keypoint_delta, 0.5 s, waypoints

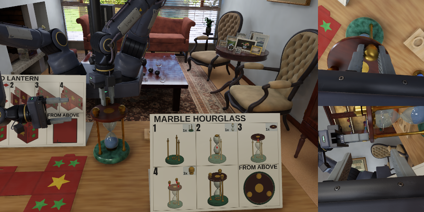R -330 421 752, 96 0 28, -1 100 0, 70. L -186 404 799, 0 100 0, 78 0 62, 24. Base. Camera 615, 2 46 89, 100 -3 0

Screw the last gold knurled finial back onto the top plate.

R499500500 L501500500484501480514501522 B500500500
